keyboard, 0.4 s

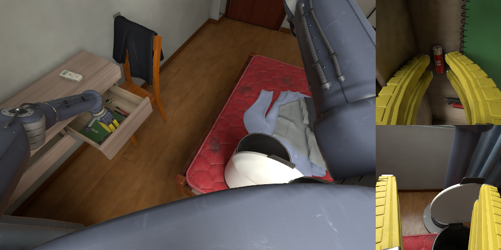R 433 408 212, -58 23 -78, -80 1 60, 110. L -410 820 499, 14 99 -6, -87 16 47, 22. Camera 848, 0 84 55, 100 0 0

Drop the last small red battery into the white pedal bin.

L> d1 f19 i1 e1 j2 x1
